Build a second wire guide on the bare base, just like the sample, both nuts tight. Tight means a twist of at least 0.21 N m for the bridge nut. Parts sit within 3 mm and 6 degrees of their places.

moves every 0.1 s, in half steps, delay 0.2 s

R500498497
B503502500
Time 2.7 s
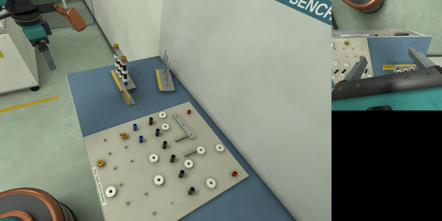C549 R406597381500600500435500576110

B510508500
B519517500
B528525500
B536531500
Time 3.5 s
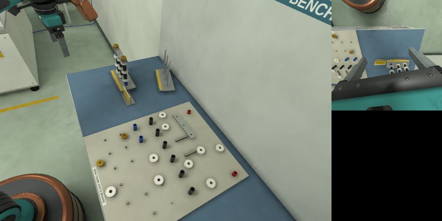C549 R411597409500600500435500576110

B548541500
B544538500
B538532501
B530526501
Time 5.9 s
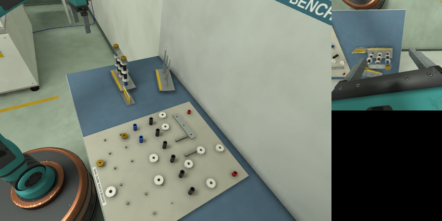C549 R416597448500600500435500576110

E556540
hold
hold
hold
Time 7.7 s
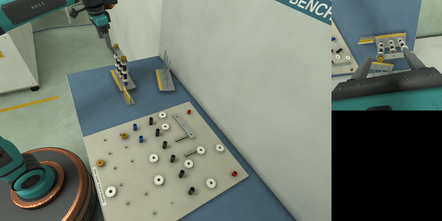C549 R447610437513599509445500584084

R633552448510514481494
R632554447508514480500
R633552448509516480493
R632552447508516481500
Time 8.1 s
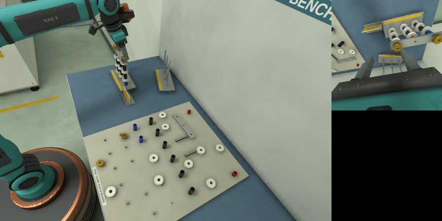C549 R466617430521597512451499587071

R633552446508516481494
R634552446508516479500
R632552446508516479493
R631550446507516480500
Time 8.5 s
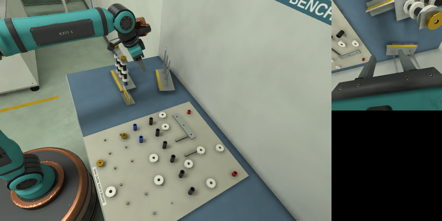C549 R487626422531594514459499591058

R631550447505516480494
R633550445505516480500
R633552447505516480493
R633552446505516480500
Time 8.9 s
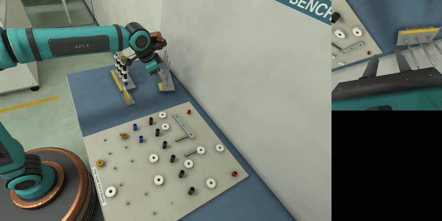C549 R508634413542590515467500594045

R631552445505516480494
R630550446504516478500
R628552448504514478496
R614560454502512482500
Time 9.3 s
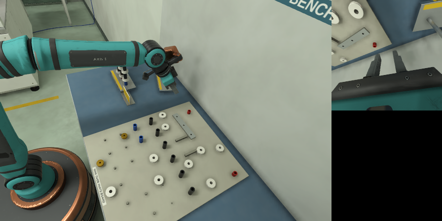C549 R532644404553584513476500597032

R595568463502510484500
R562564476501508490500
R533550486
R511530495
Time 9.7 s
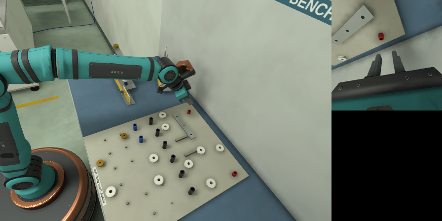C549 R547653398560579511482500598028

R502514498
R500504498500500498500
hold
hold
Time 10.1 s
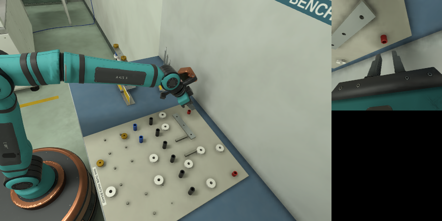C549 R550658396561578510483500599028

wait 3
R496494502
R494492503
hold
hold
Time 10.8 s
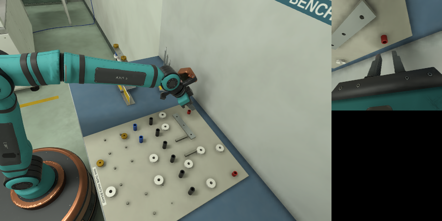C549 R550659396562578510483500599028

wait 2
R496506499
R496516499
R494534499
R494546499
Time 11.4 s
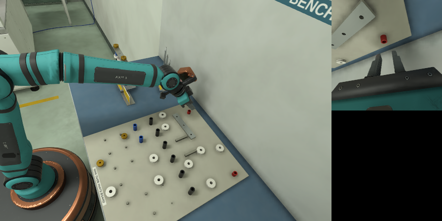C549 R550658397562578510483500599028

R494546501
R496536500
R496524500
hold
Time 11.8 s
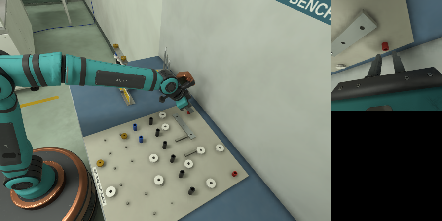C549 R549665396562578510483500599028

R498506500
hold
R498498500500500500472
hold
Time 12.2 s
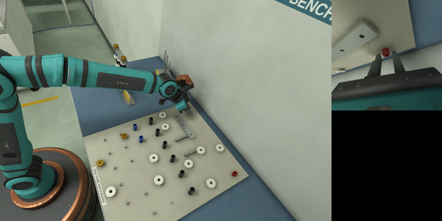C549 R549668396562578510483500599028

hold
hold
hold
hold
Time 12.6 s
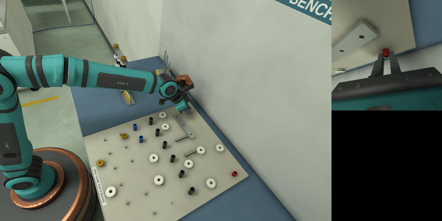C549 R549668396562578510483500599016

R498486500
R496470500
R491442511
R483416526
R470402552
R459398574
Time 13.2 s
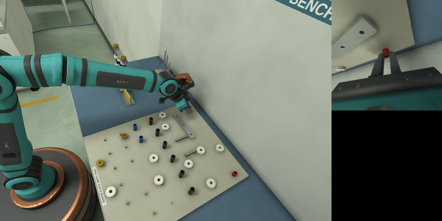C549 R549665397562578510483500599016

R451400591
R448400597
R446400600
R444400600
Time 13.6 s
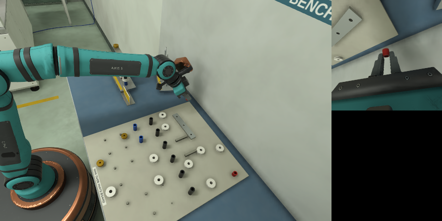C549 R544650407562578510483500599016

R444400600
R446400600
R444404600
R444410602
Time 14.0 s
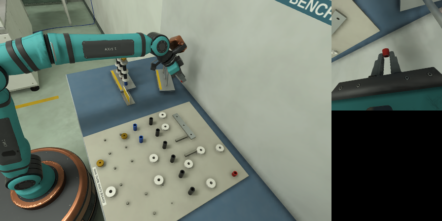C549 R536635422562578510483500599016

R441424608
R440440613
R439468611
R444492602
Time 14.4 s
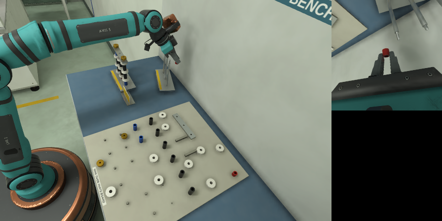C549 R526619441562578510483500599016

R456508578
R469516554
R481512529
hold
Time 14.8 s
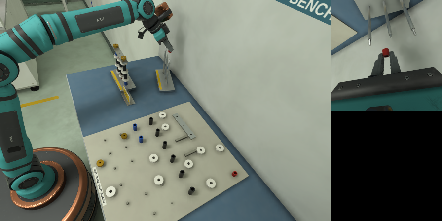C549 R518618457562578510483500599016

hold
hold
hold
hold
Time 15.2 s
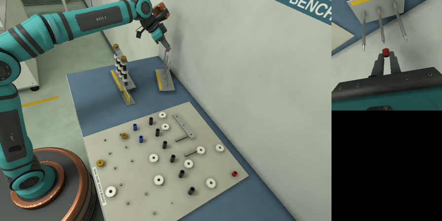C549 R516619459562578510483500599016

hold
R500498498
R500500496
hold
R500498498
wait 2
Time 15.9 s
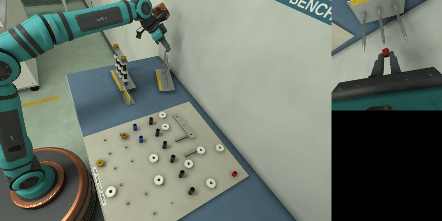C549 R517619459562578510483500599016

hold
R500510496
R501522496
R503536496
R501544496
R500540498
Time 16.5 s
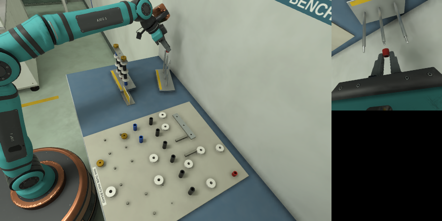C549 R517621459562578510483500599016

R500532498
R500516498
R498508498
hold
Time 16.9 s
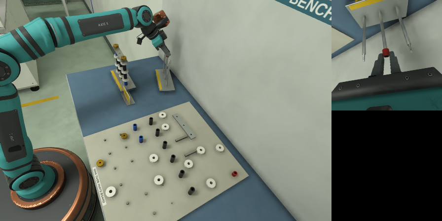C549 R517628459562578510483500599016

hold
hold
R500510498
R500526498
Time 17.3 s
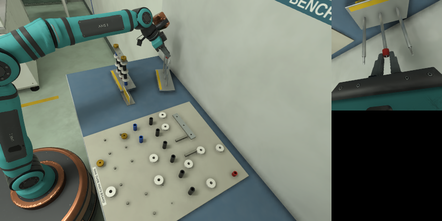C549 R517629459562578510483500599016

R500556498
R500580498
R500602498
R498612498
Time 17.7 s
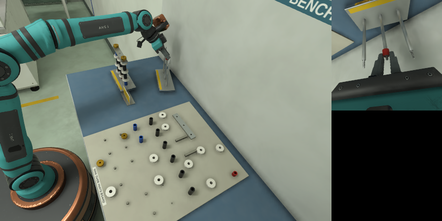C549 R517632459562578510483500599016

R498616498
R498610498
R498590498
R500566498
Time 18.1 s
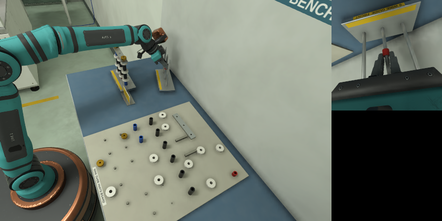C549 R517650459562578510483500599016

R498540498
R498520498
hold
hold
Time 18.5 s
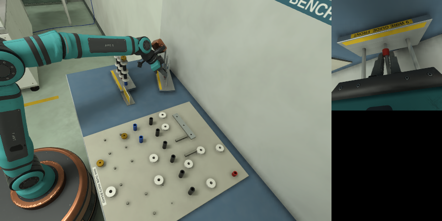C549 R517663458562578510483500599016

hold
hold
R496498497
R491498493
R480498488
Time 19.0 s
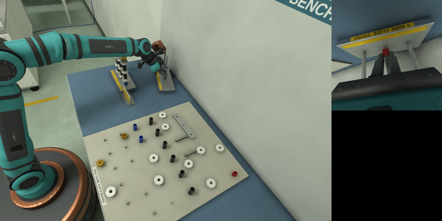C549 R517664458562578510483500599016

R472496481
R461496476
R455496473
R455496473
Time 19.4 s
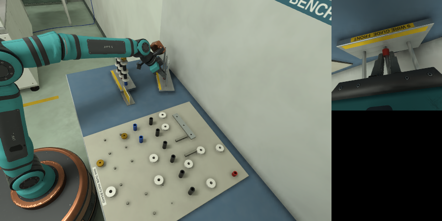C549 R516664458562577511483500599016

R455498473
R463502476
R472506481
hold
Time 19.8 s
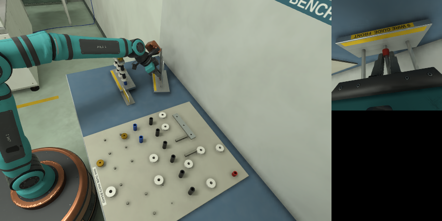C549 R510662454563577511483499599016

R487510489498500504510
R491510491498500504509
hold
hold
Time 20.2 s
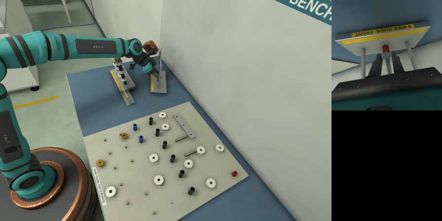C549 R507662453563577511483499599026

hold
R499508494
hold
hold
R501496494
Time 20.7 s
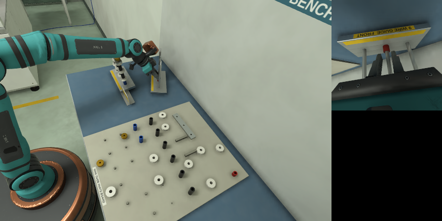C549 R507662453562578511483500599025

R501480494
R502448496
R498410498
R496382498
R498366498
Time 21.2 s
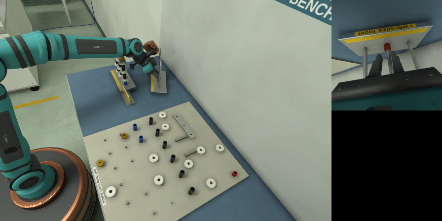C549 R507659452562578511483500599025

R498358498
R500354498
R501360490
R501372478500502498500
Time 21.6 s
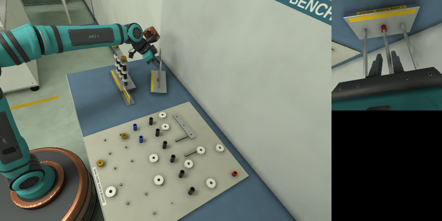C549 R507641452562578511483500599025

R506406445500504498500
R508444412500506498503
R512482386500506500500
R513508369500508500500
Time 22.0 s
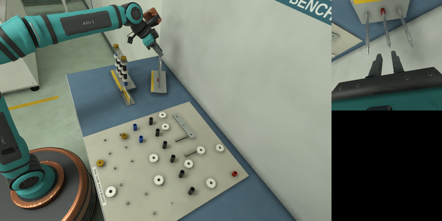C549 R507621450562578510484500599025

R515530365500508500500
R515548366500508500506
R512564373500508500500
R510578381500508500505
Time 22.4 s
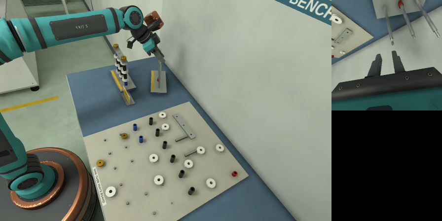C549 R510621428562578508488500599034

R509592391
R510600399498506500505
R508606407498506500500
R509608411498506500500
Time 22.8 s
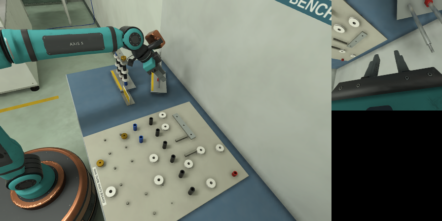C549 R512632411563578506491499600039

R507600417
R505590423500504500500
R503568440
R502546454500502500503
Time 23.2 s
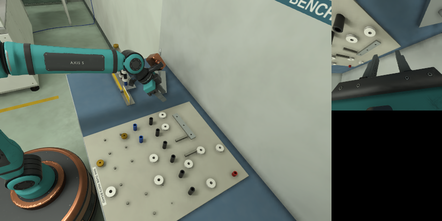C549 R514651395562578504494500600044

R500524473
R499510486
hold
R498500499500500498503
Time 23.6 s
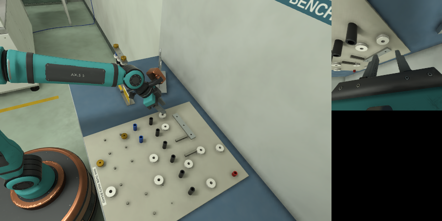C549 R515659389562578503495500600044

R498498500500500498503
hold
hold
hold
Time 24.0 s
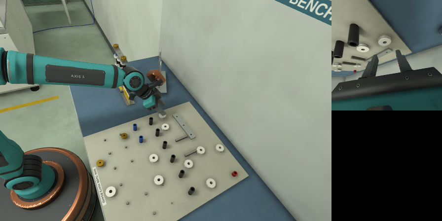C549 R515660388563578503495500600047

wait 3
R498496500
hold
hold
R498506500
R498516500
R500534500
R500546500
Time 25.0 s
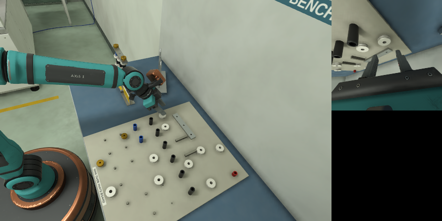C549 R515660388563578503495500600047

R500546500
R498538499
R498524499
R498514499
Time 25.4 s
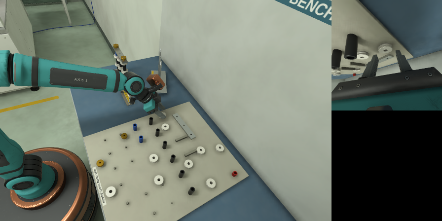C549 R515667388563578503495500600047

R498508500
hold
R498500500
hold
